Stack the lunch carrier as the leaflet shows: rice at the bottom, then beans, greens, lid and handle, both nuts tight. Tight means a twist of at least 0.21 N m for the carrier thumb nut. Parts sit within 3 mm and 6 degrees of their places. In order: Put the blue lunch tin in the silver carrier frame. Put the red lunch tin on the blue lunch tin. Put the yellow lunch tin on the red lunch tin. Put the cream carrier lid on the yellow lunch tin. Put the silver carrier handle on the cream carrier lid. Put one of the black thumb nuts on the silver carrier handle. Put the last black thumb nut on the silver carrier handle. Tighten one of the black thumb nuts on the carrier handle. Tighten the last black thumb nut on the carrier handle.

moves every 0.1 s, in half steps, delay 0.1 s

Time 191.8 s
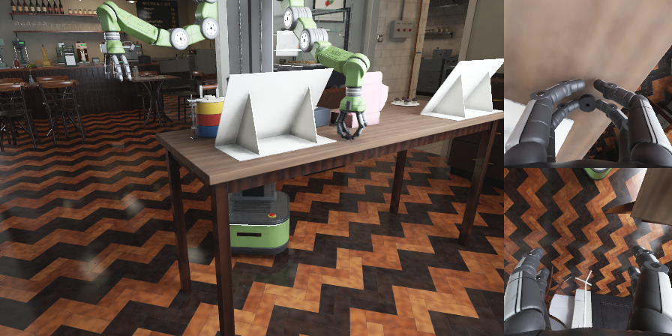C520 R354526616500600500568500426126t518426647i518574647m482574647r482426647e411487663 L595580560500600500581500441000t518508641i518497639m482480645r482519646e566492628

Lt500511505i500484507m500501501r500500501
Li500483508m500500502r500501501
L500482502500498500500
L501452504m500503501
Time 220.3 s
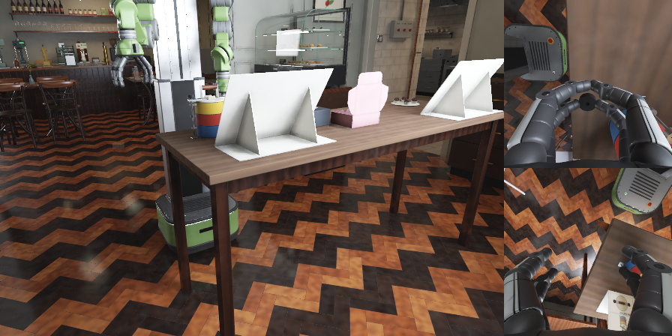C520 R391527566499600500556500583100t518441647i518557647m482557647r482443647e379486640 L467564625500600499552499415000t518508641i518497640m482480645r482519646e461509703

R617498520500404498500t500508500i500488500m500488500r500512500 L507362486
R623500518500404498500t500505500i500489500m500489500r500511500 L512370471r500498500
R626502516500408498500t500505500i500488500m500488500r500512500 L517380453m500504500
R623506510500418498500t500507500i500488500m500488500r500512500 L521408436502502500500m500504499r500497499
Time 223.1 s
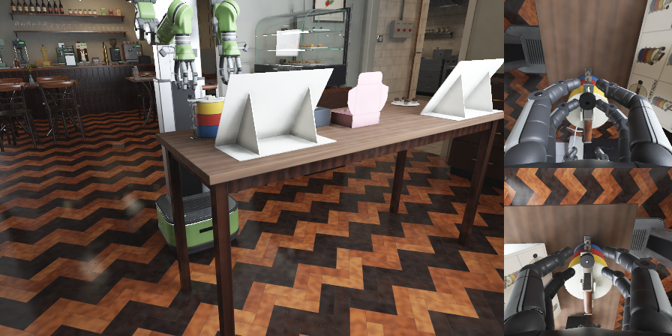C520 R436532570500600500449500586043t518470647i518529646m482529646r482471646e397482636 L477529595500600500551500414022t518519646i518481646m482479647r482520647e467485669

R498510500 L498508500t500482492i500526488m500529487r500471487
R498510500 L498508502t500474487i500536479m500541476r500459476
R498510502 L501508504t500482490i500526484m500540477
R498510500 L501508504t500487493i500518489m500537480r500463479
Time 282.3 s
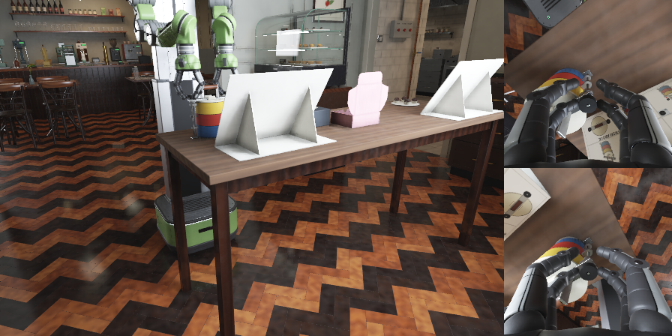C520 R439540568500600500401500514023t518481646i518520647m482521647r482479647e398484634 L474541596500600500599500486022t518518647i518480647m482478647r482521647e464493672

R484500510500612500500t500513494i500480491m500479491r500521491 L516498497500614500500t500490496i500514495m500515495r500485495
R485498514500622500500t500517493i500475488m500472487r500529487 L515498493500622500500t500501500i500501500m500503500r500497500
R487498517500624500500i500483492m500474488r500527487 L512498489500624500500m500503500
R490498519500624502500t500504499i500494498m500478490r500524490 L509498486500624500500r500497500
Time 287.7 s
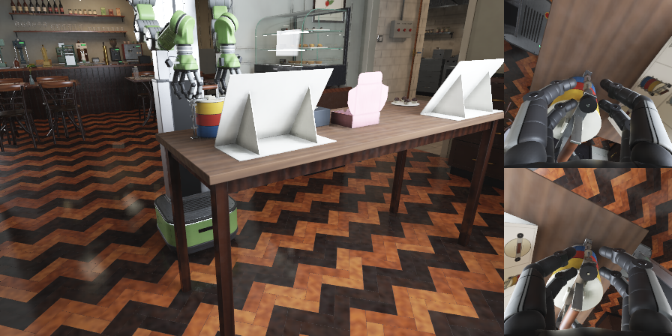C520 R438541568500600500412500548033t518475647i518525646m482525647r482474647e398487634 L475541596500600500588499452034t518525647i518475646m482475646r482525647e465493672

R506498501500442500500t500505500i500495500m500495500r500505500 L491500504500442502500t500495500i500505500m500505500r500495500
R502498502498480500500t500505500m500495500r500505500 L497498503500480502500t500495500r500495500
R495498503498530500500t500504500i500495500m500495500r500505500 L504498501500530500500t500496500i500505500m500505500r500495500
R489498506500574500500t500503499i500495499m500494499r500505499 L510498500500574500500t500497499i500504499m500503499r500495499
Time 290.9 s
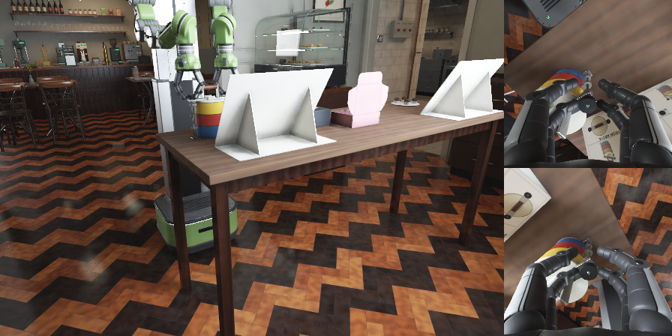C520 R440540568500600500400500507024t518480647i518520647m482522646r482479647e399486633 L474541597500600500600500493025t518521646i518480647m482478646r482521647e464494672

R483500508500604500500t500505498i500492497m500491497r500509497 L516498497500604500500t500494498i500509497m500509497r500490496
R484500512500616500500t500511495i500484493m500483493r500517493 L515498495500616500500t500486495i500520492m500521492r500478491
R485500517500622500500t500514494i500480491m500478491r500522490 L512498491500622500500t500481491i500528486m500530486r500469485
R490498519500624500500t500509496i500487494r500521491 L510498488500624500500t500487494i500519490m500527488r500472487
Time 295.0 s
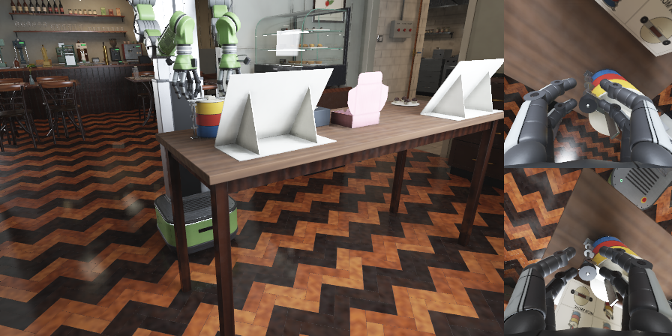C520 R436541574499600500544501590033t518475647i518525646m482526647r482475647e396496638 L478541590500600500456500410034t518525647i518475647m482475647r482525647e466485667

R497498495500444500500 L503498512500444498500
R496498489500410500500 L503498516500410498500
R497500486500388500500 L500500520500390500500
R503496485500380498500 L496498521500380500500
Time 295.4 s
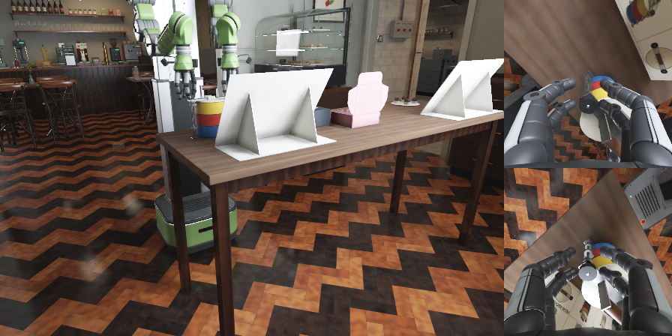C520 R436541572499600500491500600034t518475647i518525646m482526647r482475647e396493637 L478541592500600500509500400034t518525647i518475647m482475647r482525647e466488669

R507498486500376498500 L492500520500376500500
R512498487500376500500 L489498517500376500500
R514496489498376500500 L485498516500376500500
R515496493498382498500 L484498512500382500500
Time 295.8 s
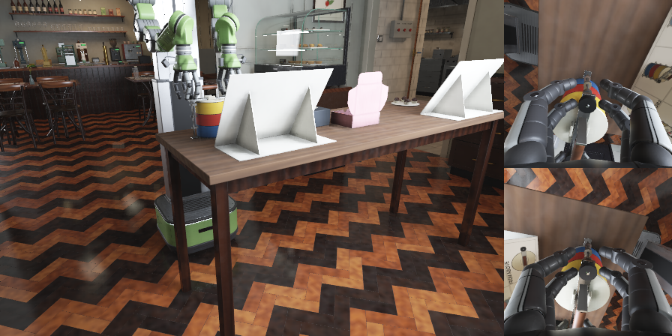C520 R438541568500600500418500557034t518475647i518525646m482526647r482475647e398488634 L476541596500600500582500443034t518525647i518475647m482475647r482525647e465492671

R514498497500396498500 L486500509500396500500
R510498500500424500500t500505500i500495500m500495500r500505500 L489498506500424500500t500494500i500506500m500505500r500495500
R507498503498458500500 L495498503500458500500
R499498504498506500500t500505500i500495500m500495500r500505500 L500498502500506502500t500495500i500506500m500505500r500495500
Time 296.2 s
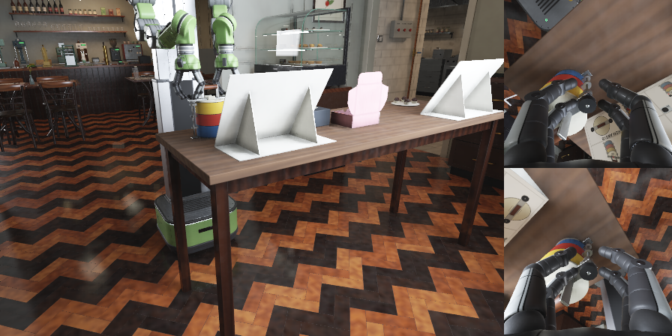C520 R440541568500600500400500504027t518479647i518522647m482522647r482478647e399485633 L474541597501600500600499495025t518520647i518479647m482478647r482522647e464494672

R491498504500554498500t500503499i500496499m500496499r500504499 L508498500500554502500t500497499i500504499m500504499r500496499
R485498505500590498500t500510496i500485494m500484494r500515494 L514498499500590500500t500492497i500512496m500513496r500488496
R484500510500612500500t500517493i500475489m500474489r500526489 L516498497500612500500t500499500i500501500m500504500r500497500
R485498514500622500500t500517493i500476489m500472487r500528487 L515498493500622500500t500502501i500498501
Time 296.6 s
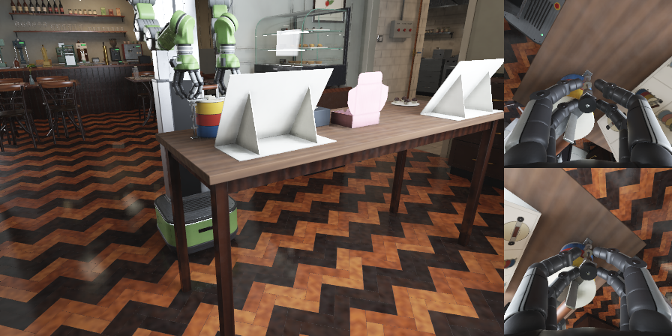C520 R438541568500600499417501555001t518490643i518507641m482519646r482481646e397489635 L476541596500600500583500444011t518514645i518487645m482480647r482520646e465492671

R487498517500624500500t500508497i500489495m500475489r500525489 L512498489500624500500m500504500
R490498521500624500500t500490505i500515507m500499501r500501501 L510500488498624500500r500497500
R494498522502624500500 L505498485498624500500m500505498r500496499
R498498521502618500500r500502501 L503500485500618500500
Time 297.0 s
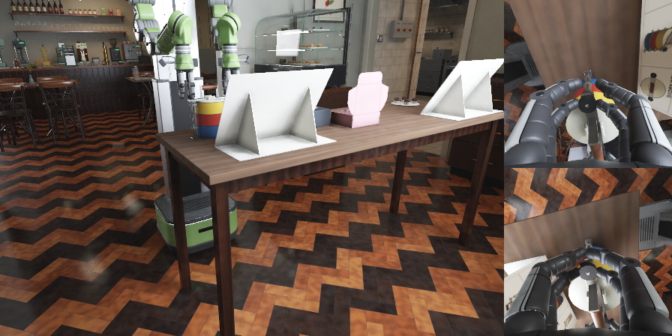C520 R436541572500600499489501599011t518485646i518512645m482520647r482479647e396493637 L478541593500600500511500401019t518518647i518483647m482480647r482520647e466488668

R502500518502606502500m500497500r500504500 L499500486500606498500m500506498r500495499
R503500514500576502500t500494500i500507501m500502500r500499500 L498498492498576498500t500506500i500494500m500500499r500501499
R502500508500540502500t500493500i500508500m500505500r500497499 L498498498498540500500t500507500i500492500m500498499r500503499
R498500502500494500500m500505499r500496499 L501498504500494500500m500497499r500504499
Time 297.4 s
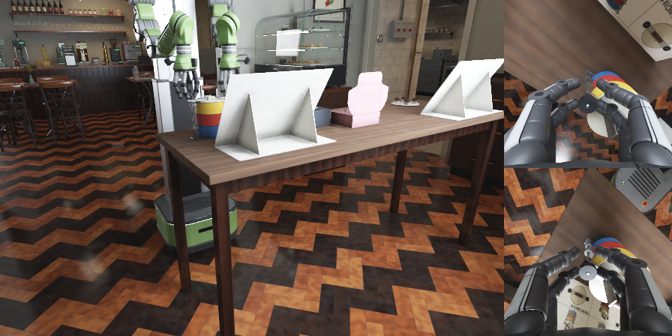C520 R436541574499600500543501590027t518478647i518522647m482522647r482478647e396496638 L478541590500600500457500410028t518523647i518478647m482479647r482522647e466485667

R497498495500448500500t500497500r500496499 L502498510500446500500m500497499r500503499
R497498488500410500500r500498500 L501498516498410500500i500499500m500497500r500502500
R499496486500388500500 L499500523500388500500
R503498485500378500500 L496498521500380500500
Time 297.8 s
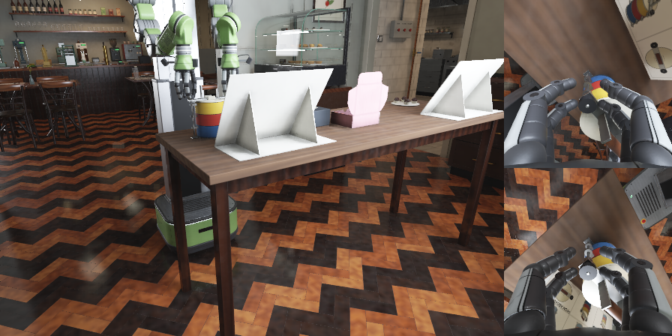C520 R436541572500600500491500600034t518475647i518525647m482526647r482474647e396493637 L478541593500600500509500400034t518525647i518475647m482476646r482525646e466488669

R507498484500376500500 L492498520500376500500
R512498487500376500500m500499500 L489500517500376500500
R512498489500376498500 L487500515500376500500
R515498495500382498500 L486498511502382500500
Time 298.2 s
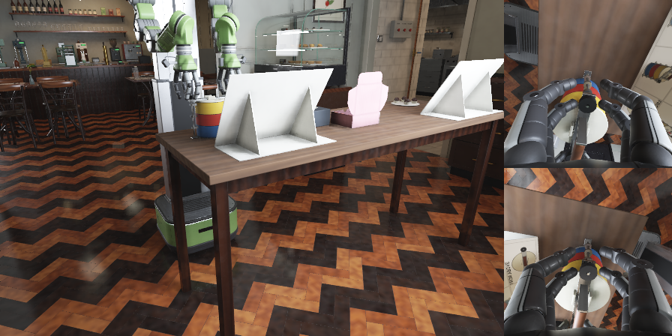C520 R437541569500600500424499565034t518475647i518525647m482525647r482474647e397489634 L477541595500600500576499435034t518525647i518475647m482475646r482525646e465492671

R514496497498396498500 L486498509500396500500
R510496500498424498500t500506500i500495500m500495500r500506500e507480496 L489498506500424500500t500495500i500505500m500504500r500496500e498508498
R505498503500460500500 L493500506500460500500
R498498502500506500500t500506500i500495500m500495500r500506500 L500496502500506500500t500495500i500505500m500504500r500496500
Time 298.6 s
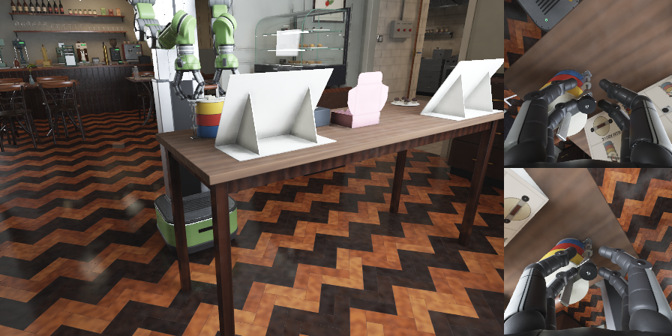C520 R440541568500600500400500505026t518479647i518522647m482522647r482478647e399485633 L474541597500600500600500495027t518521647i518478647m482477646r482522646e464495672

R493498504498552500500t500503499i500496499m500497499r500505499 L508498500500554500500t500497500i500504500m500499500r500496500
R485498507498590500500t500508497i500488496m500487496r500513495 L514498497500590502500t500494498i500509497m500509497r500491497
R484498510500612500500t500501500i500498500m500497500r500503499 L515500495500612502500t500487494i500519491m500521492r500481492
R485498514500622500500t500498501m500497500 L515498493500620500500t500483492i500524488m500527488r500474488
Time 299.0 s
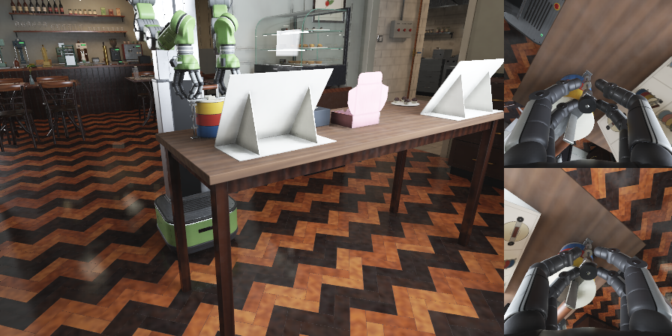C520 R438541568500600499411500546013t518486645i518514645m482520646r482480647e398487634 L476541596500600500589500454014t518516645i518485645m482479646r482519646e465493671

R487498517500624500500m500497500 L512496489500624498500t500490495i500515493m500523490r500478490
R490500521500624500500m500496500r500504500 L509496486498624500500t500498499i500504499m500520492r500481492
R494500522500624500500m500495499r500504499 L505496485498626500500t500510505i500486507m500502502r500499502
R498500521500618500500r500505499 L501496485498618500500t500510505
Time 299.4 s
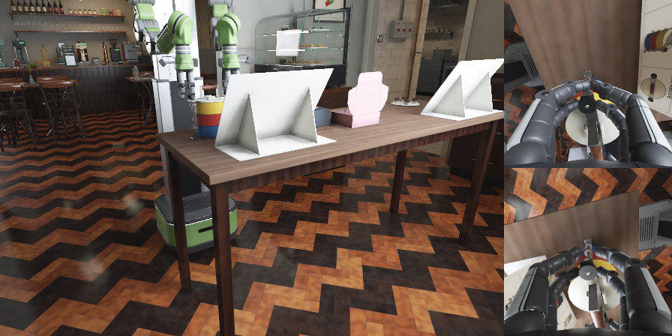C520 R436541572500600499489501599019t518482647i518517646m482520647r482479647e396493637 L478541592500600500510500401000t518510643i518494642m482480646r482519646e466488668

R502500518502606500500m500495499 L499496488500604500500i500488505m500503501
R501500514502576500500t500494500i500506500m500501499r500500499 L498500492500576500500t500509501i500489502m500498500r500504500
R502498508500540500500t500493500i500508500m500504499r500498498 L497500497498542500500t500508500i500491500m500495499r500505499
R499500504500514502500m500504499r500497498 Li500493500m500495499r500505499
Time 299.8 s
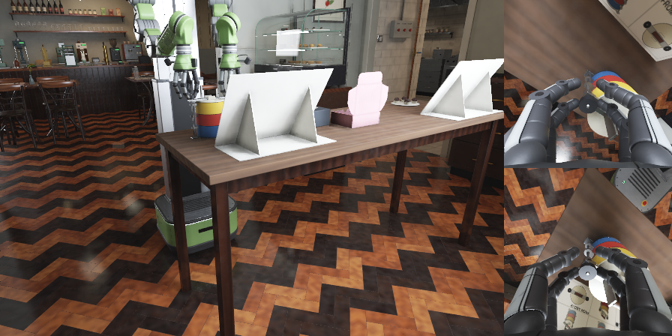C520 R436541574500600500542500591025t518479647i518520646m482520647r482478647e396495638 L478541590500600500458500409025t518521647i518480647m482478648r482522648e466485666

Ri500503500m500504499
Rm500503500r500498500 L501498504500500500500m500499500r500501500
Rr500498501 Lr500499500
R500498502r500499501
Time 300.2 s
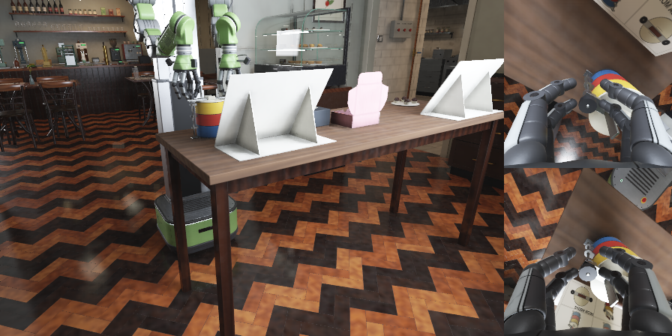C520 R436541574499600500544500590033t518475647i518525646m482525646r482476646e396495638 L478541590500600500455500411034t518525646i518475647m482475647r482526647e466485667

R500498500500480500500 L501498506500478500500
R499498494500444500500 L503498512500444500500
R497498488500410500500 L502500518500410500500
R499496486500388498500 L498500521500388500500
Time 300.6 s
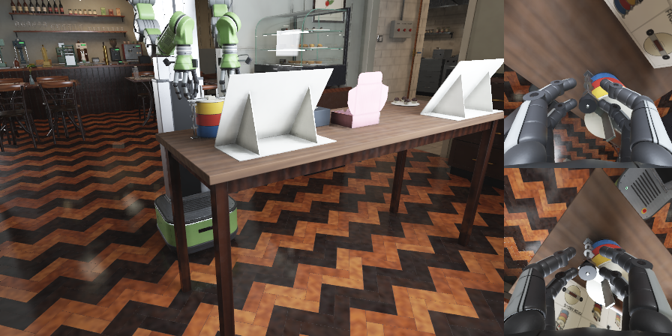C520 R436541573499600500511500599033t518475647i518525646m482525646r482475646e396493637 L478541592500600500488500401034t518525646i518475647m482475647r482525647e466487668

R503496485500380498500 L496498521500378498500
R505498487498376500500 L492498520500376500500
R510498488498376500500 L490500519500376500500
R514498491500376500500 L487500515502376500500
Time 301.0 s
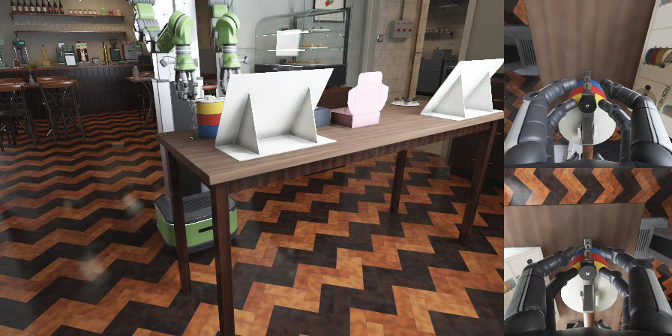C520 R437541569500600500432500573033t518475647i518525646m482525646r482475646e397489635 L477541595500600499568499427034t518525646i518475647m482475647r482525647e465492671

R515498493500384500500 L484498512502384500500
R514498497500396498500 L485498507500396500500
R510498500500422498500t500505500i500495500m500496500r500505500 L489498504500424500500t500495500i500505500m500506500r500495500
R504498501498458498500 L495498503500460500500
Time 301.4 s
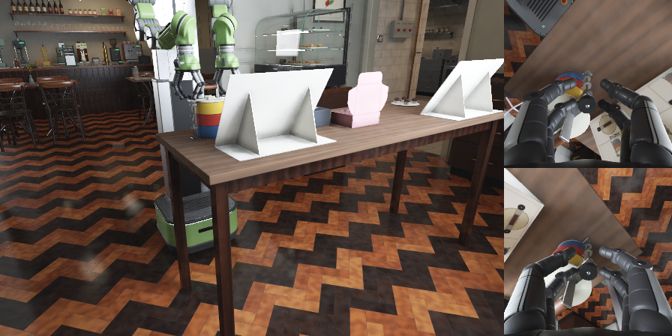C520 R439541568500600500401500515033t518475647i518525646m482525646r482475646e399486633 L474541596501600500599499485034t518525646i518475647m482475647r482525647e464494672

R498498502498506500500t500505500i500495500m500496500r500505500 L501498504500506500500t500495500i500505500m500506500r500494500
R491498504500554500500t500503500i500496500m500496500r500504500 L509498502500552502500t500498499i500503499m500505498r500496499
R487498507500592500500t500502499i500497499m500497499r500504499 L514498499500590502500t500491497i500514495m500516494r500485495
R484498510500612500500t500508497i500488496m500488496r500513496 L515498495500612500500t500484493i500524489m500526488r500475488
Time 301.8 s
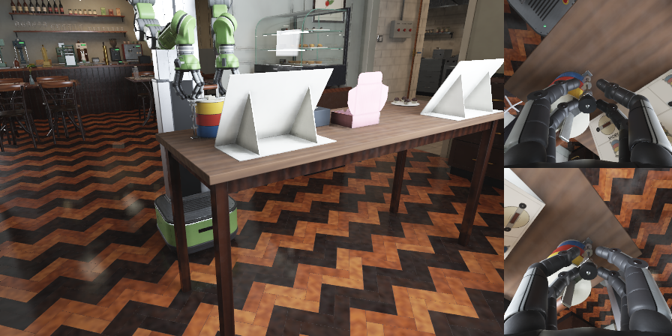C520 R438541568500600500407500537020t518482646i518518646m482521646r482479647e398487634 L475541596500600501593500463018t518517645i518483645m482480647r482519647e465493671

R485498514500622500500t500514494i500481492m500480492r500521491 L514498491498622500500t500484493i500523489m500528487r500473487
R487498517500624500500i500482492m500479492r500522491 L512498489498624500500t500493497i500510495m500525489r500477489
R490498521500624500500t500493503i500509504m500498501r500501500 L510496488498624500500t500510505i500485507m500502501r500500501
R494498522500624500500 L505496487500624500500
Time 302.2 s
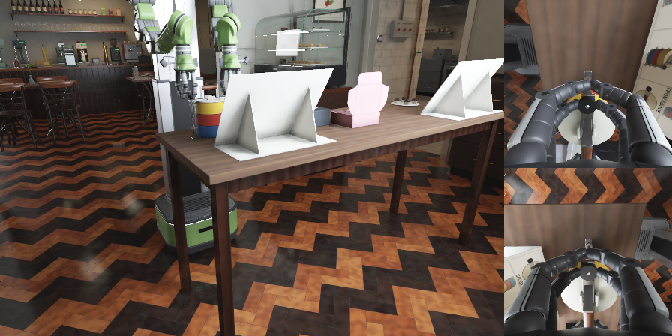C520 R436541571500600499468501595000t518490643i518506642m482520646r482481646e396492637 L478541593500600500532500405000t518510643i518495641m482480646r482519646e466490669

R498498521502618500500m500497501 L501498485500618500500
R502500518502604500500r500504500 L497498486498606500500i500495502m500504499r500497500
R503500514500576502500t500493500i500508500m500503499r500498499 L496500493498578500500t500506500i500493500m500498499r500503499
R500500508500542502500t500493500i500508500m500505499r500496499 L498500498498542500500t500507500i500492500m500496499r500505499
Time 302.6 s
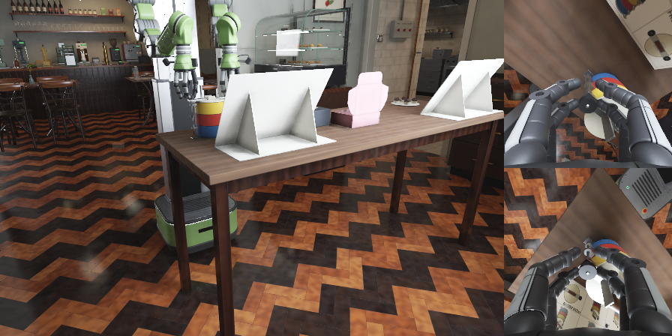C520 R436541574500600499534500594019t518482646i518517647m482520648r482479647e396495638 L478541590500600500465500406020t518518647i518482646m482480647r482521648e466486667

R498498502500494500500t500494500m500505499r500496499 L501498504500494498500i500494500m500495499r500505499
R497498495500446500500 L503498512500446498500r500503500
R497498488500410500500m500501500 L501498516500408500500r500501500
R499498486500388500500e504490489 L500500520500388500500r500499500e501512512
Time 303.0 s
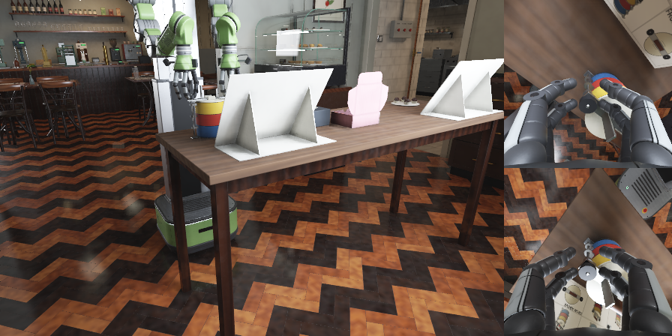C520 R436541573500600500521500598033t518475646i518525647m482525646r482475646e396495638 L478541591500600500479500402033t518525647i518476646m482475646r482526647e466486667

R503498485500378500500e504498491 L498498521500380500500e499512513
R507498484500376500500 L492498520500376500500
R511498485500376500500 L489498517500376500500
R514496489500376500500 L485500516500376500500
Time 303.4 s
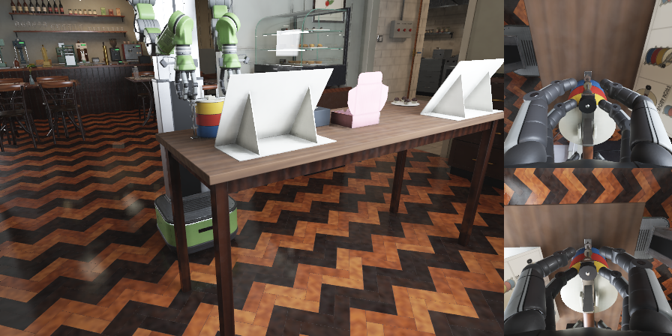C520 R437541569500600500432500573034t518475646i518525647m482525647r482475646e397492634 L477541595500600500568500427033t518525647i518476646m482475646r482525647e465491671

R515498495498382498500 L485500514500382500500
R514496499498396498500 L486498509500394500500
R509498502500424500500t500505500i500495500m500495500r500504500 L489498504500424500500t500495500i500505500m500504500r500495500
R504498501500460500500 L495498503500460500500
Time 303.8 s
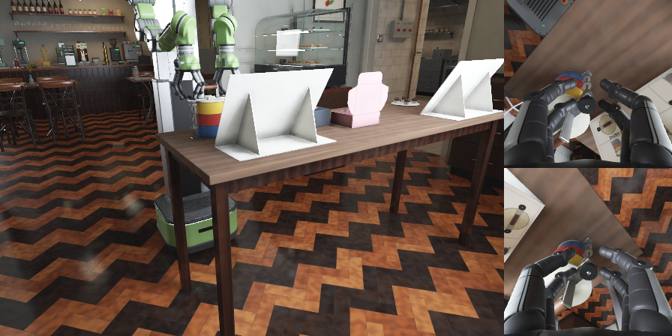C520 R440541568500600500400500510032t518476646i518524647m482524647r482475646e399488633 L474541597500600500600500490031t518524647i518476646m482475646r482524647e464494672

R498498502500506500500t500505500i500495500m500495500r500504500 L500500502500506500500t500495500m500504500r500495500
R493498504498554500500t500503500i500496500m500496500r500504500 L508498500500554500500t500497500i500503500m500504500r500496500
R487498507498590500500i500496499m500496499 L514498499500590502500t500498499i500503499m500504499r500496499
R484498510500612498500t500509497i500486495m500485495r500513496 L516498497500612500500t500492497i500512496m500513496r500487495
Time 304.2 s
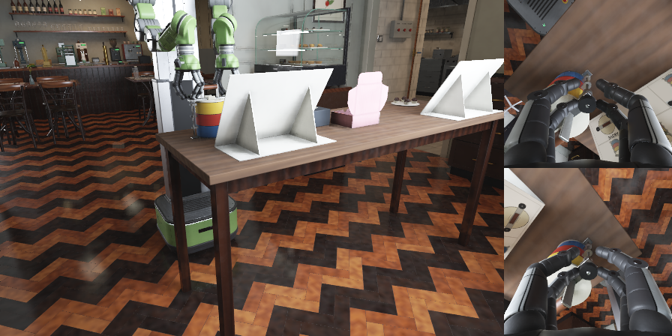C520 R438541568500600499407500537021t518481646i518518646m482521647r482479647e398490634 L475541596500600500593500463021t518518646i518481646m482479646r482520647e465493672

R485498514500622500500t500515493i500478490m500475489r500523490 L515498493500622500500t500486495i500520492m500521492r500478491
R487498517500624500500t500513494 L512498489500624500500t500488495i500518492m500522491r500478490
R492498518500624500500t500493503i500511504m500499500r500502500 L510498488500624500500t500507503i500491504m500502501r500499501
R494498522500624500500t500490505r500502501 L505496487498624500500
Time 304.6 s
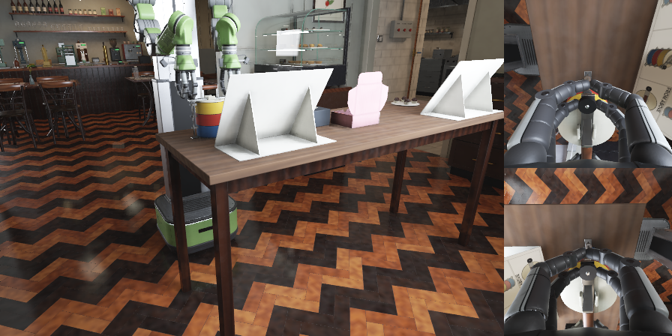C520 R436541571500600499468501595000t518490643i518505641m482520646r482480646e396494636 L478541593500600501532501405000t518510643i518494642m482480646r482519646e466489669

R498498521502618500500 L501496485498618500500m500503501
R502500518502604500500i500506502m500496500r500504500 L499500488500606500500m500504500
R503500514500578502500t500493500i500508501m500503500r500498499 L498500492500578500500t500506500i500493500m500499499r500502499
R502500510500542502500t500493500i500508501m500505500r500496499 L497500497498540500500t500508500i500492500m500496499r500504499
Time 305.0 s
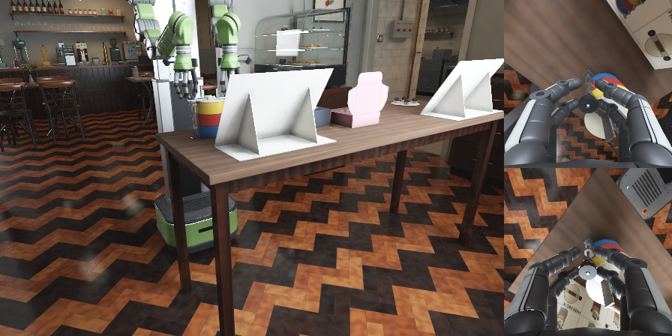C520 R436541574500600499539501592022t518480647i518519646m482521647r482479647e396498638 L478541590500600501461500408021t518519647i518482647m482479648r482522648e466485666

Rm500505499r500496499 L498500500498514500500t500506500m500495499r500504499
Ri500503500 Lr500504499
R498496502500500500500m500501500 Lr500502500
hold
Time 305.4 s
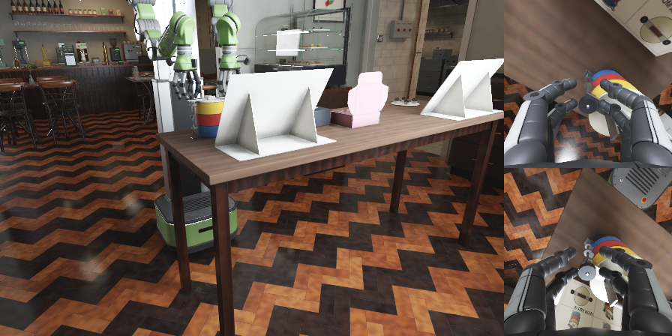C520 R436541574499600500544501590033t518475647i518525647m482525646r482475646e396498638 L478541590500600500455500411034t518525647i518475647m482475647r482525646e466485667

Lr500499500
R498500498500480500500 L501498506500480498500r500499500
R496500493500444500500 L503498512500444498500
R497498488500410500500 L502498518500410500500
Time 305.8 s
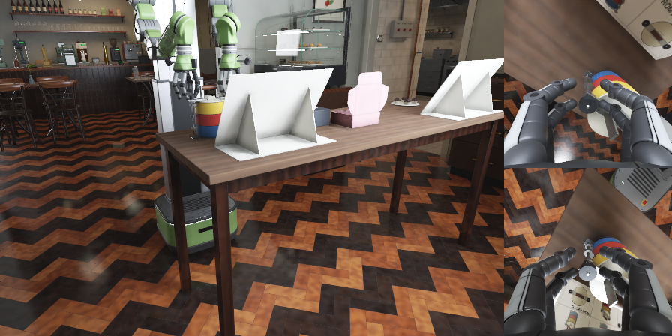C520 R436541573499600500529500596034t518475647i518525647m482525647r482475646e396497637 L478541591500600500471500404034t518525647i518475647m482475647r482525646e466486667

R499496486500388500500 L500496520500388500500
R503498485500378498500 L496498521500378500500
R507498486500376498500 L492498520500376500500
R512498487498376500500 L490500519500376500500
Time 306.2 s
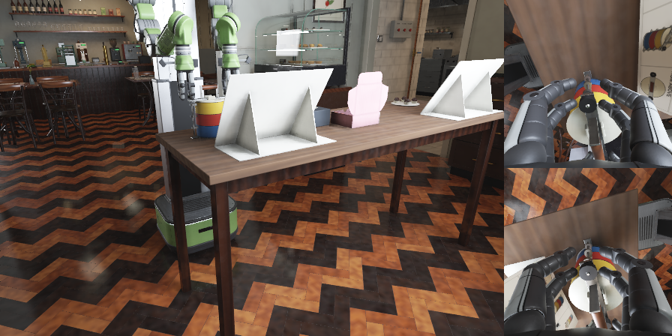C520 R436541570500600500449500586034t518475647i518525647m482525647r482475646e397493635 L477541594500600500551499414034t518525647i518475647m482475647r482525646e466490670

R514496491498376500500 L487500515500376500500
R515498495500382500500 L486500511500382500500
R514498497500396498500 L485498507500396502500
R510498500500424498500t500505500i500495500m500494500r500505500 L489498504500424502500t500495500i500505500m500505500r500495500
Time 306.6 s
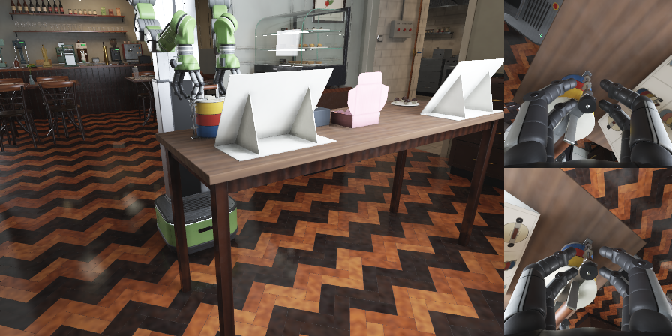C520 R439541568500600500404500530034t518475647i518525647m482525647r482475646e398490633 L475541596501600500595499470034t518525647i518475647m482475647r482525646e465493672

R504496501500460498500 L493498504500460500500
R498498502498506500500t500505500i500495500m500494500 L500498502500506500500t500495500i500505500m500505500r500495500
R491498504498554500500t500501500i500499500m500498500r500501500 L509498502500554500500t500498499i500503499m500504499r500497499
R487498507500590500500t500506498i500492498m500490497r500508498 L514498499500590500500t500491497i500514495m500515495r500486495
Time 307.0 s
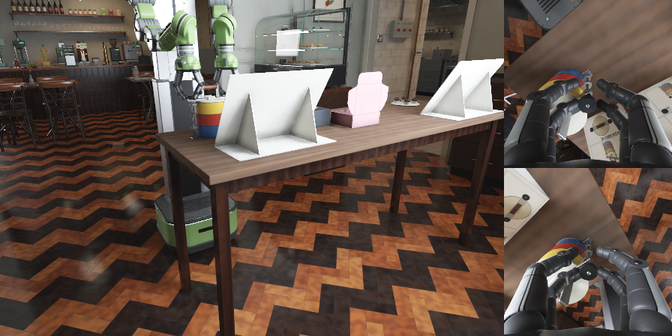C520 R439541568500600499402500520023t518481647i518520647m482521647r482479647e399489633 L474541596500600500598500480023t518519646i518480646m482479647r482521646e465494672

R484500510500612500500t500511496i500484494m500482493r500517494 L516498497500612500500t500483493i500524489m500526489r500475489
R485500514500622500500t500514494i500480491m500477490r500522491 L515498493500620500500t500483492i500525488m500529486r500472487
R487498517500624500500t500496502i500505502m500498500r500502500 L514498489500624500500t500492496i500512494m500525488r500476489
R492498520500624500500r500502501 L509498486500624500500t500510505i500486507m500501501r500499501
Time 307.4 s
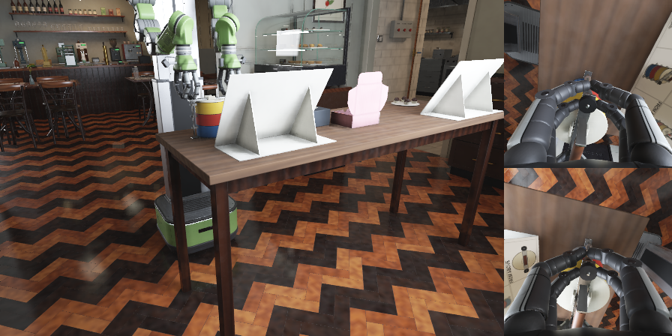C520 R436541569500600499439501579000t518492642i518505641m482519646r482481646e397492635 L477541595500600500561500421000t518508642i518497640m482481646r482519646e466491671

R494498522500624500500m500498500 L505498485498626500500
R498500521502618500500m500496499 L503498485498618500500m500502501
R502500518502604502500r500504499 L499500488498604500500i500494502m500504500
R503500514502576502500t500494500i500506500m500501499r500499499 L498498492500576500500t500507500i500492500m500499499r500502500
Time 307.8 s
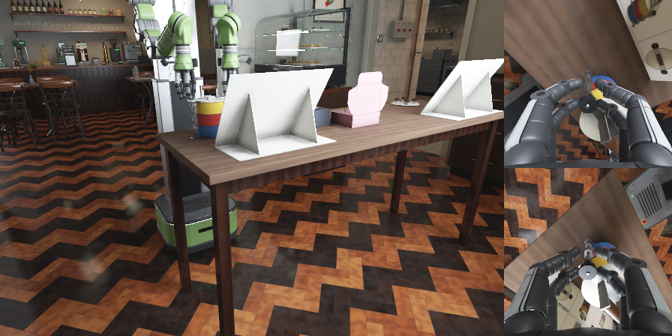C520 R436541573500600499519501598019t518482647i518518646m482520647r482479648e396497637 L478541591500600500481500402018t518517647i518484646m482479648r482521647e466487668

R502500508500542500500t500493500i500507500m500504499r500497499 L498498498500542498500t500508500i500492500m500496499r500505500
R498500502500494500500m500505499r500496499 L499498504498494498500m500495499r500505500
R497498495500446500500 L501500512498446500500
R497496488500410500500m500502500 L502500518500410500500r500501500
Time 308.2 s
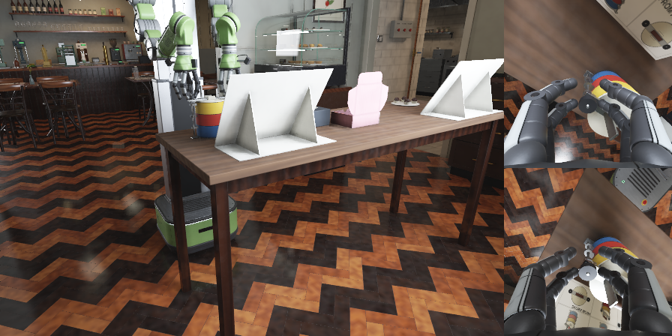C520 R436541574500600500536500593032t518476647i518524646m482524646r482476646e396498638 L478541590500600500464500407033t518525647i518476647m482476647r482525647e466485667

R499496486500388500500 L500498520500388500500m500499500
R503498485500378500500 L496498519500378500500m500501500
R507498484500376500500 L494500520500376500500m500501500
R511498485498376498500 L489498517500376500500
